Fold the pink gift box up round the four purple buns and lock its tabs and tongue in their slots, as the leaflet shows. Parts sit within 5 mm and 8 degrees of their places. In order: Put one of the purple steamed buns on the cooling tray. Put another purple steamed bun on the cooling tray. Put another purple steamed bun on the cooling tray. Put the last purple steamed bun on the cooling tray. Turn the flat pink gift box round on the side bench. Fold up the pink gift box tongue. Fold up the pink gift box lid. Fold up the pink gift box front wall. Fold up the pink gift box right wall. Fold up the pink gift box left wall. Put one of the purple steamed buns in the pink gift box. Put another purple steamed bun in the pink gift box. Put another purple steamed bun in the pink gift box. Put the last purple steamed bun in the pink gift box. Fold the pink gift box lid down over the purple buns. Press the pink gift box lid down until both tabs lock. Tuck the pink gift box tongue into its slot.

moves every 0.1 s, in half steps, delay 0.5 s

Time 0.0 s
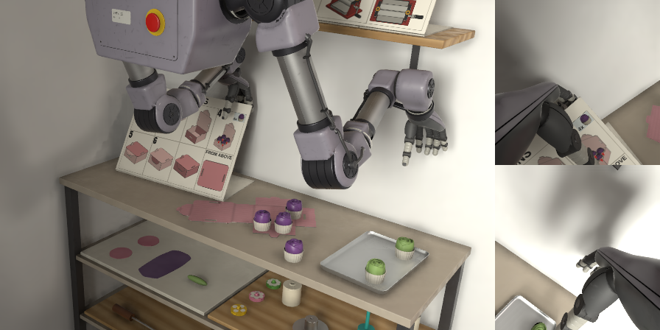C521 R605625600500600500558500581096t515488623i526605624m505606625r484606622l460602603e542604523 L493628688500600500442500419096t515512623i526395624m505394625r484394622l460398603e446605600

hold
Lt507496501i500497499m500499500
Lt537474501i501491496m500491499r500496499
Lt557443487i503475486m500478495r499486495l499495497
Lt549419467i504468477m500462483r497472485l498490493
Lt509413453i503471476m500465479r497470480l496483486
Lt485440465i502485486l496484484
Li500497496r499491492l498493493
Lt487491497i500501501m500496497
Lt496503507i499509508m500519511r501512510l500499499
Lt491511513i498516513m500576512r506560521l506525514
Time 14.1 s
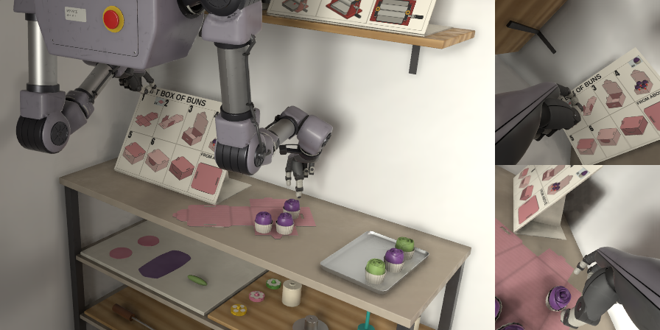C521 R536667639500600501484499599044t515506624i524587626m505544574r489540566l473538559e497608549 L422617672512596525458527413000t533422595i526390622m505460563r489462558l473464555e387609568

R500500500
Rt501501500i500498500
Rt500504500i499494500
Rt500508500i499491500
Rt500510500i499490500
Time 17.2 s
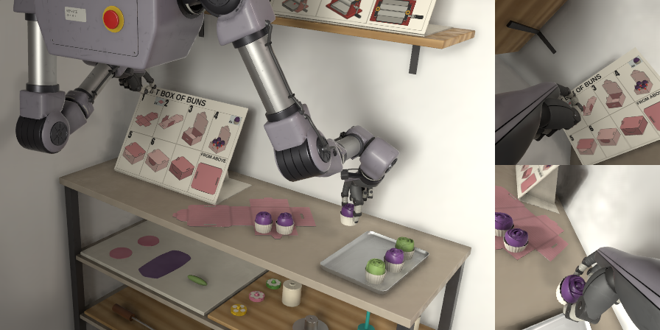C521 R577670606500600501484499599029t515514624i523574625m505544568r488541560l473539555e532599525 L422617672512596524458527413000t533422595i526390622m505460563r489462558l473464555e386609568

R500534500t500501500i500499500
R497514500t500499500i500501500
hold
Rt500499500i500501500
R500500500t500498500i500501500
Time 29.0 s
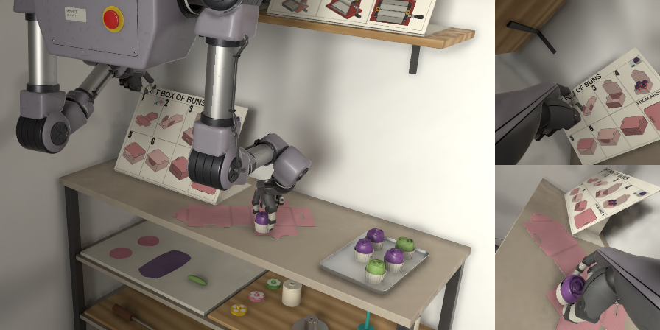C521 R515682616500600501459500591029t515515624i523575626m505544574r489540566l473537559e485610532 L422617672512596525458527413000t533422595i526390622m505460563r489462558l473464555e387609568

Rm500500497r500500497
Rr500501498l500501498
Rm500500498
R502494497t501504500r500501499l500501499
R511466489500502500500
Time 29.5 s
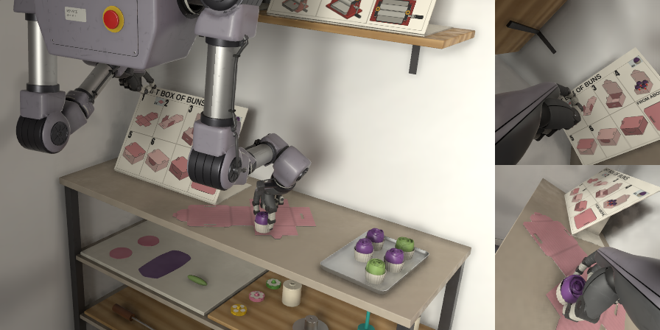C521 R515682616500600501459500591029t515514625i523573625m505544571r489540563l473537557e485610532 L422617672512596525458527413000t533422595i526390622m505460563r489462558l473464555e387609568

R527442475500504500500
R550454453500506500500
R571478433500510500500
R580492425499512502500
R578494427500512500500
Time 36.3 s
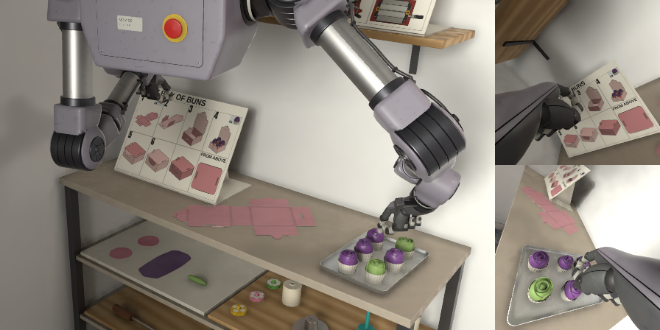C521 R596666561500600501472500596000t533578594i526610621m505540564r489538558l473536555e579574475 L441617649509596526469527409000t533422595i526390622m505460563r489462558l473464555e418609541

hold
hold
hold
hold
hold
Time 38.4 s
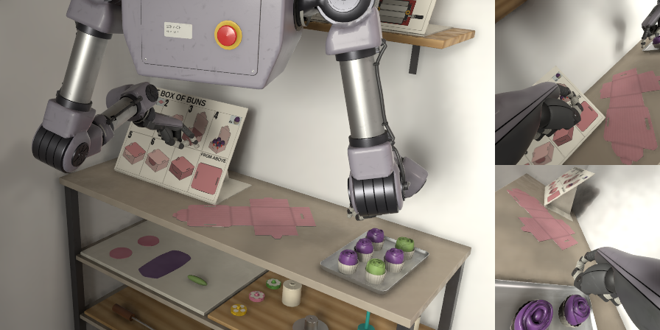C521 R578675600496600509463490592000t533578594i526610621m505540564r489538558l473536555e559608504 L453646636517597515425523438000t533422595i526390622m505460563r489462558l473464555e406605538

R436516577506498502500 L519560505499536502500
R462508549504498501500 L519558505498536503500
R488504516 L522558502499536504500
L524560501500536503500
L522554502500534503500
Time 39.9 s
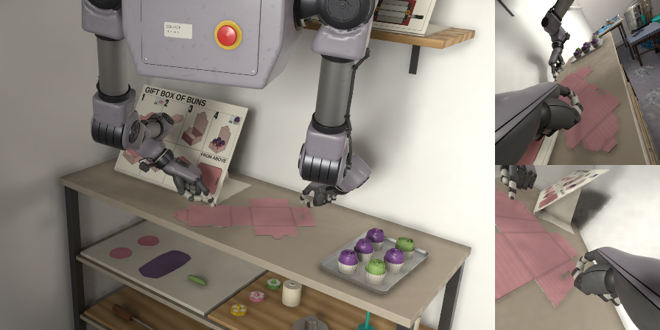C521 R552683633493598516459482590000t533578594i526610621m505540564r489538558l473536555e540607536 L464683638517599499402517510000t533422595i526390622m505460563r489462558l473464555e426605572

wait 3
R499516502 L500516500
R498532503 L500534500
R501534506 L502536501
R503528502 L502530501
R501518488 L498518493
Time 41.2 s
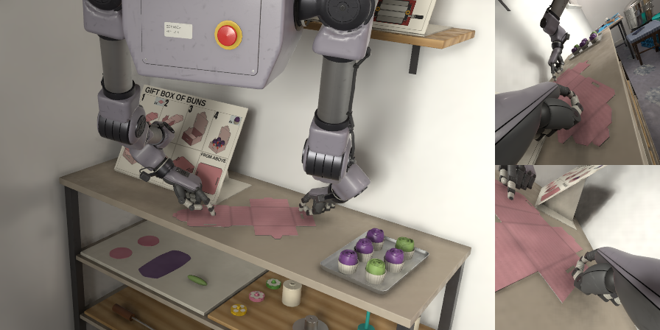C521 R552690634493598517460482590000t533578594i527612621m505540564r489538558l473536555e543606540 L464690638518598499402518509000t533422595i527388621m505460563r489462558l473464555e429604577

R498506450i499495502 L496504476i500505502
R497504446 L496504476
R498502445 L497504475i499505502
R499504443i499493502 L497506475
R500504442 L499506476i499505502
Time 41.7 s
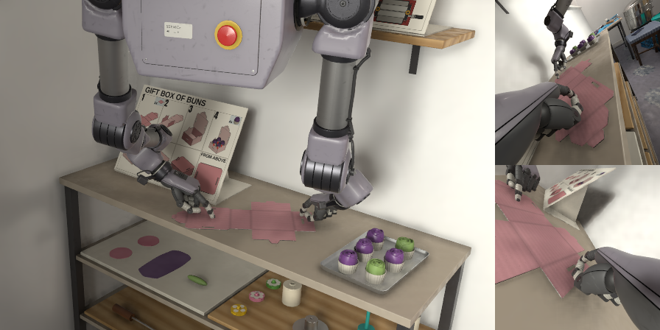C521 R552690623493598517460481590000t533578594i527613620m505540564r489538558l473536555e541609529 L463690633518598499402518509000t533422595i527387620m505460563r489462558l473464555e427606570

R500504439i499493502 L499506476i499506502
R501504437 L500506474
R501504434i499493503 L500506477
R501504434 L501506480i499506502
R498504435i499493503 L501506480
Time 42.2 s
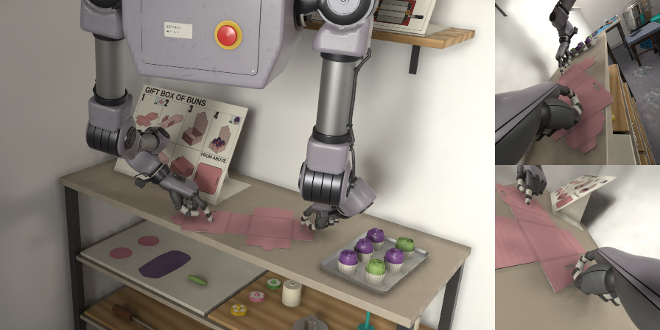C521 R552690610493598517460481590000t533578594i527611620m505540564r489538558l473536555e539610515 L463690628518598499402518509000t533422595i527388621m505460563r489462558l473464555e425607565

R497504433 L502506481i499507502
R494504434 L501506486
R488504434 L502506491
R484504436i499493502 L501506493i499507503
R478506437 L500506500
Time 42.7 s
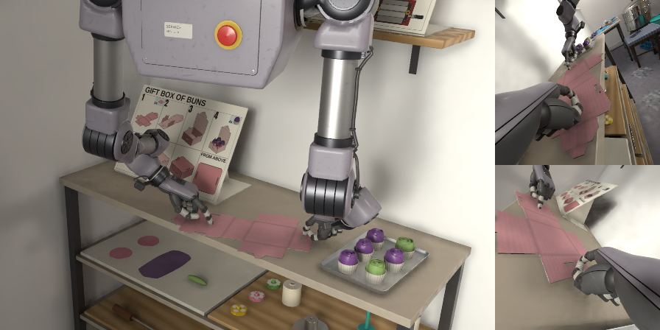C521 R552690594493598517460481590000t533578594i527611621m505540564r489538558l473536555e539609500 L463690623519598499402519509000t533422595i527389621m505460563r489462558l473464555e424608560

R475506442 L502506504
R471506444 L505506509i499506502
R472506442 L513506513
R476506440 L524504511
R483508441 L535504507
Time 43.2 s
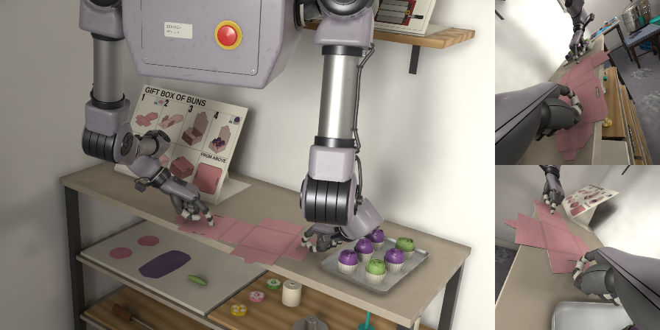C521 R549690580493598517460481590000t533578594i526610621m505540564r489538558l473536555e538606489 L464690622519598498402519509000t533422595i526390621m505460563r489462558l473464555e425608559

R492506443 L546506506i500504502
R498506448 L553506504
R501506457 L554506502i500502501
R501506463i499492503 L553506504
R499504469 L551508507
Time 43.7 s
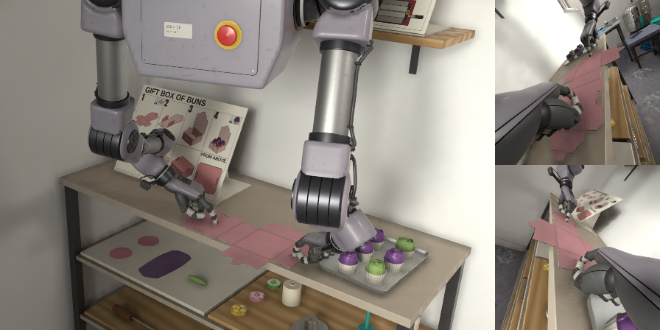C521 R543690567493598518460481590000t533578594i526610621m505540564r489538558l473536555e533602477 L468690625519598498402519510000t533422595i526392622m505460563r489462558l473464555e427608562

R495504473 L551506510i500501500
R491504483i499492503 L547506514i500501500
R487506487 L543506516i500499500
R482506494 L536506519
R480506497 L532506520i500499500
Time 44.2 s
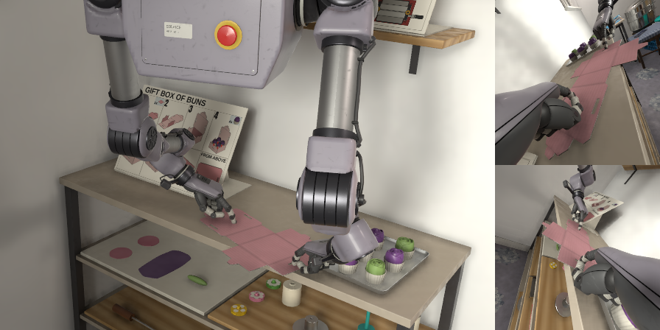C521 R542690556492598518460481590000t533578594i527611621m505540564r489538558l473536555e534597469 L482690627519598498402519510000t533422595i526393623m505460563r489462558l473464555e437608564

R476506501 L529506521
R479506504 L528504520
R486506502 L516504512
Ri500496501 L505502504500500503500
R495496496 L498492499i500503501
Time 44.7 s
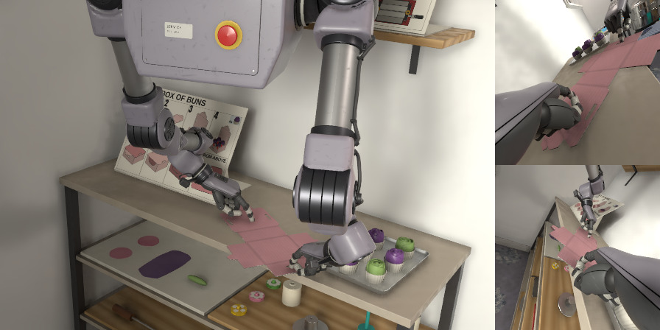C521 R540690554492598518460481590000t533578594i526609622m505540564r489538558l473536555e532596467 L493690632519598498402519510000t533422595i526390622m505460563r489462558l473464555e446605571

R495486496i500497501 L497482500
R495488496 L498486499
Ri500503499 L500494500i500499500
Ri501505498
hold
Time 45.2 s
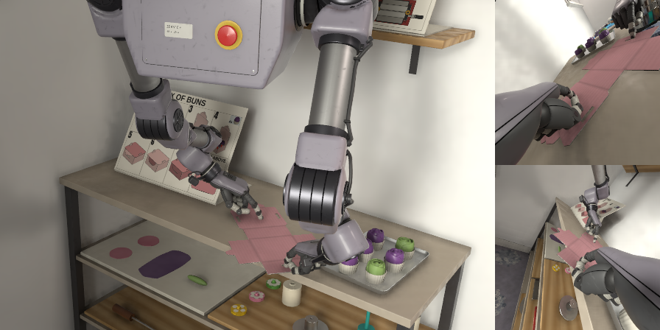C521 R537689555492598518460481590000t533578594i526607622m505540564r489538558l473536555e528596468 L498689635518598498402518510000t533422595i526390621m505460563r489462558l473464555e450602577

hold
hold
R515480530500492500500 L491484473
R530464562500484500500 L482468442
R542472582500480500500 L475478416
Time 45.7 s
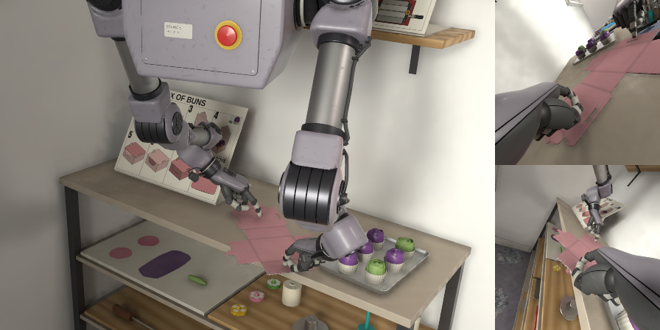C521 R536688554493598516460482590000t533578594i526609622m505540564r489538558l473536555e527595467 L497687635517598498402517510000t533422595i526390622m505460563r489462558l473464555e450603575

R547490588500476500500 L470492410
R553498598500474500500 L468502406
R553500598500476500500 L469504407
R551498604500476500500 L468504406
R542498595500478500500 L469502414
R529496564500486500500 L479502445
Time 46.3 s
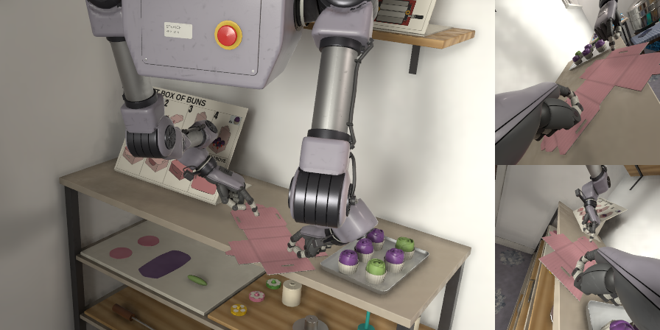C521 R543683568491598515449482584000t533578594i526610621m505540564r489538558l473536555e537602479 L493683622517599499402517510000t533422595i526390622m505460563r489462558l473464555e446609553

R509498520 L494500482
hold
hold
hold
hold
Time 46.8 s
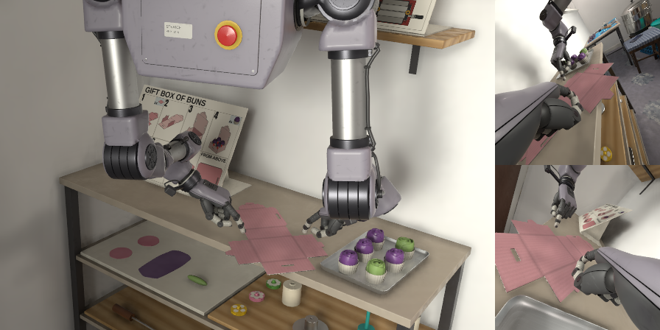C521 R555683592488598513433482572000t533578594i526610621m505540564r489538558l473536555e550609502 L485683600517599499402517510000t533422595i526390622m505460563r489462558l473464555e441609533

R500520497 L500516497
R499538494 L500532497
R501540496 L500534500
R501534498 L499530502
R498520499 L496518512
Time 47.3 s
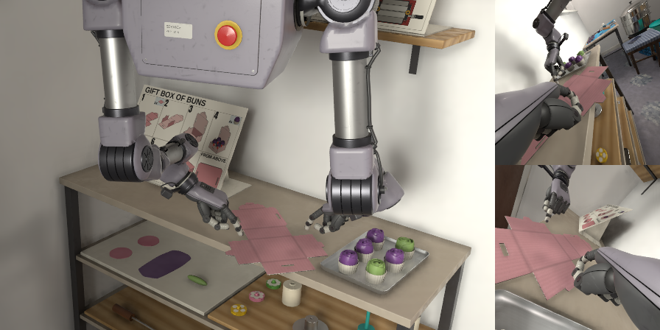C521 R556682594488598513431482570000t533578594i526610621m505540564r489538558l473536555e551609505 L484683597517598498402517510000t533422595i526390622m505460563r489462558l473464555e440609531

R495508493 L490506523i500499500
R492506491 L487504533i500502500
R489506489i500498501 L486502540i500504501
R486506486 L485502544500498503500
R484506482i500497502 L486502547i499505502
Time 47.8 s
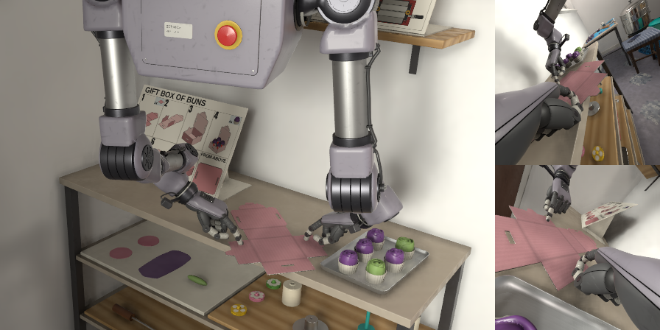C521 R556690594487598513431481570000t533578594i527611621m505540564r489538558l473536555e552609508 L484690598518598498402518510000t533422595i527388621m505460563r489462558l473464555e439609535

R481506479i500496502 L488502547
R479506475i499495502 L491502547i499505502
R474504475 L496502548i499505502
R470504471i499494502 L499502550i499506502
R466504468i499494503 L504502549
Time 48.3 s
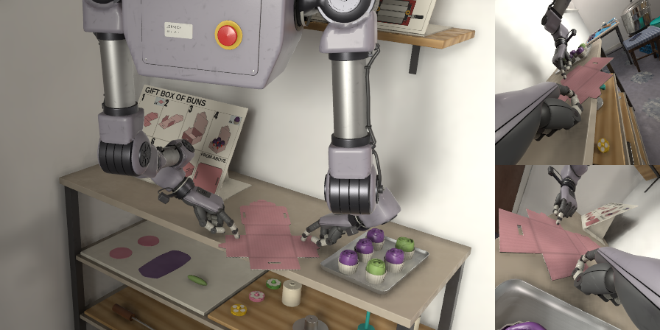C521 R554690592487598514432481570000t533578594i527613620m505540564r489538558l473536555e550609506 L481690607518598498402518510000t533422595i527387620m505460563r489462558l473464555e437610543

R463506466i499494503 L512502546
R462508465i499493503 L516504538
R462508465i499495502 L519504531i499505502
R460506463 L523504523
R463506466i499494502 L526504515
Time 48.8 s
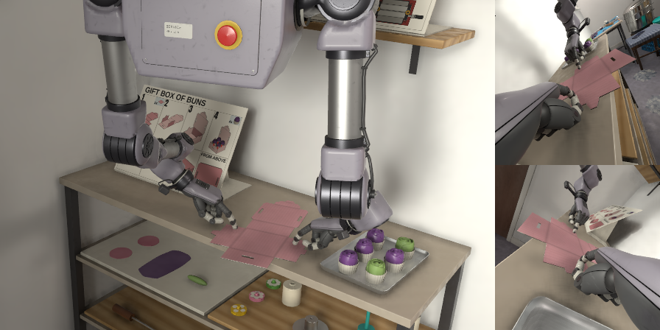C521 R548690586487598514432481570000t533578594i527612620m505540564r489538558l473536555e546609501 L480690620518598498402518510000t533422595i527389621m505460563r489462558l473464555e436609556

R467506471 L527506511
R473504476i499493502 L525506504
R482504484i499492503 L517506501
R492504488i499491503 L507504498
R499494492i499491503 L501494498i500503502
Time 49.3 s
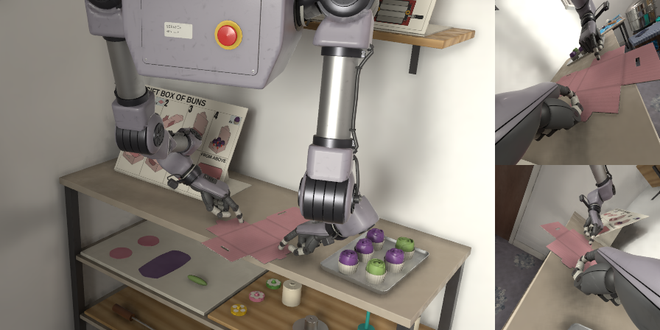C521 R538690579487598514432480571000t533578594i527613621m505540564r489538558l473536555e537607493 L485690629519598498402519510000t533422595i526391621m505460563r489462558l473464555e441607567

R501486493 L500484497
R501488496 L500486497
Ri500499500 Li500498499
Ri501505498 Li500497498
Ri501507498 Li500497498
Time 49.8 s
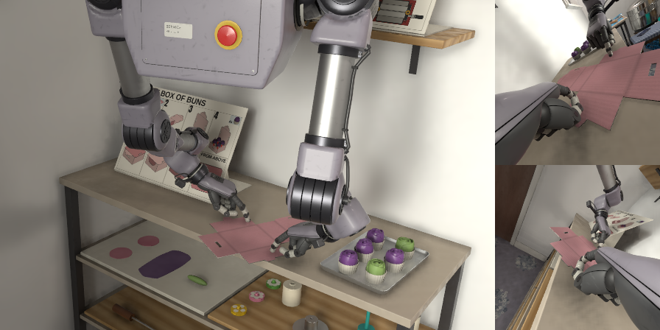C521 R533690575487598514432481571000t533578594i526609622m505540564r489538558l473536555e532606490 L489689630518598498402518510000t533422595i526392622m505460563r489462558l473464555e444606569

R502496504 L500498500
R506472528498502499500 L500482500
R515452555498502496500 L502468501
R521458580497504495500 L502476501
R526474592494504495500 L502492501
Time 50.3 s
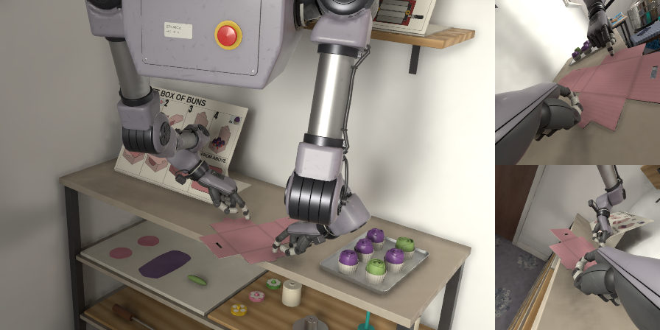C521 R533688575488598513431482570000t533578594i526606622m505540564r489538558l473536555e531606489 L489687630517598498402517509000t533422595i526391622m505460563r489462558l473464555e444606567

R530478600494504495500
R531478596494506495500
R528478596495506493500
R527478598495504493500
R526476599495504493500
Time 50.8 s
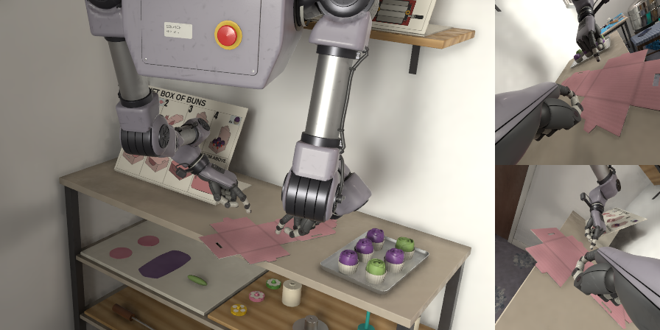C521 R538680590491599510433486573000t533578594i526610621m505540564r489538558l473536555e531609501 L489683630517599498402517509000t533422595i526390621m505460563r489462558l473464555e444607565

R526478589494504495500
R515486555495504496500
hold
hold
hold
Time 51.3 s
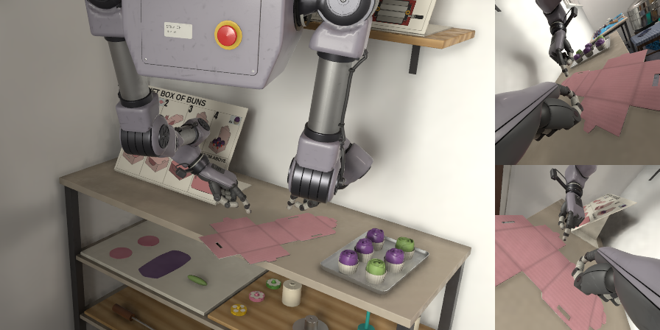C521 R546674617496600505435494576000t533578594i526610621m505540564r489538558l473536555e535609526 L489683630517599498402517509000t533422595i526390621m505460563r489462558l473464555e444607565

B500500499
B500495489
B500486472
B499478455
B499475449
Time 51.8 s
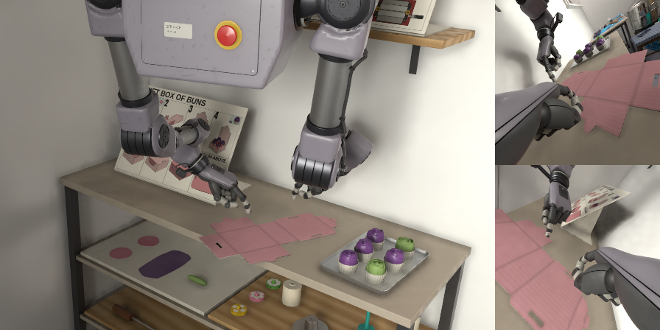C521 R548672624498600503437496577000t533578594i526610621m505540564r489538558l473536555e537608534 L489683630517599498402517509000t533422595i526390621m505460563r489462558l473464555e444607565

L501500498 B499478454
B499485470
hold
hold
hold
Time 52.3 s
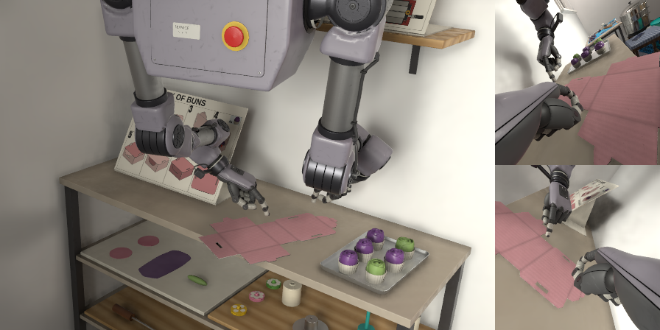C521 R568672613498600503446496584000t533578594i526610621m505540564r489538558l473536555e545608525 L510683626517598496404517521000t533422595i526390621m505460563r489462558l473464555e457607567

hold
hold
hold
hold
hold
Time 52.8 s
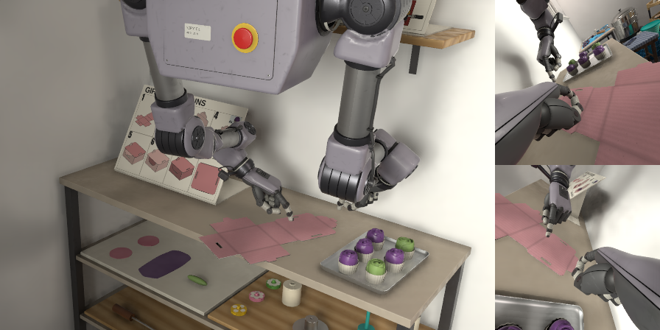C521 R575672607498600504451496587000t533578594i526610621m505540564r489538558l473536555e549608520 L519683624516599495405517526000t533422595i526390621m505460563r489462558l473464555e463607567

R508520535498496499500 L523502513
R517540569498492499500 L549504526
R524540583498490499500 L560500537
R521542573498490499500 L553504529500502500500
R511530547 L533504516
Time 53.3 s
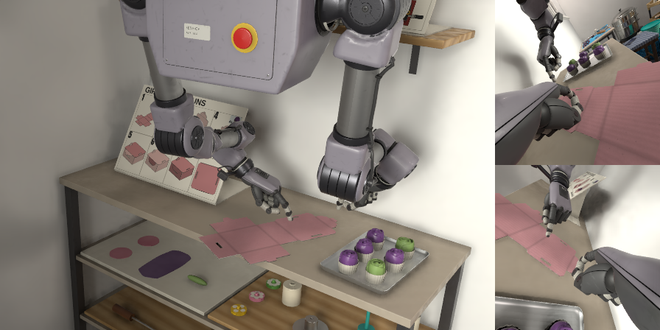C521 R575672607498600503450496587000t533578594i526610621m505540564r489538558l473536555e549608520 L519683624517599495405517526000t533422595i526390621m505460563r489462558l473464555e463607567

R504512521 L517500508
hold
hold
hold
hold
